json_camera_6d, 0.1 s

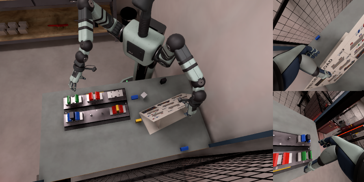R -370 -44 1035, -8 41 91, -55 74 -38, 81, tips 13 -10 103, 18 89 104, 3 90 105, -11 90 102. L 299 106 1002, -21 -8 97, -29 -94 -15, 70, tips 12 2 104, 17 -81 106, 3 -81 105, -10 -80 102. Base. Camera 2129, 8 -41 -91
{"right": {"position": [-0.370, -0.044, 1.035], "rotation": [0.830, 0.531, -0.167, -0.551, 0.741, -0.383], "gripper": 0.081, "thumb": [0.013, -0.010, 0.103], "index": [0.018, 0.089, 0.104], "middle": [0.003, 0.090, 0.105], "ring": [-0.011, 0.090, 0.102]}, "left": {"position": [0.299, 0.106, 1.002], "rotation": [-0.932, 0.317, -0.175, -0.294, -0.945, -0.145], "gripper": 0.070, "thumb": [0.012, 0.002, 0.104], "index": [0.017, -0.081, 0.106], "middle": [0.003, -0.081, 0.105], "ring": [-0.010, -0.080, 0.102]}, "base": [0.000, 0.000, 0.000]}

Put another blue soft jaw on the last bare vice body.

{"right": {"position": [-0.370, -0.046, 1.035], "rotation": [0.830, 0.531, -0.167, -0.551, 0.741, -0.383], "gripper": 0.081, "thumb": [0.013, -0.010, 0.103], "index": [0.018, 0.089, 0.104], "middle": [0.003, 0.090, 0.105], "ring": [-0.011, 0.090, 0.102]}, "left": {"position": [0.299, 0.104, 1.003], "rotation": [-0.932, 0.317, -0.176, -0.294, -0.945, -0.146], "gripper": 0.070, "thumb": [0.012, 0.002, 0.104], "index": [0.017, -0.081, 0.105], "middle": [0.003, -0.081, 0.105], "ring": [-0.010, -0.081, 0.102]}, "base": [0.003, 0.002, -0.010]}
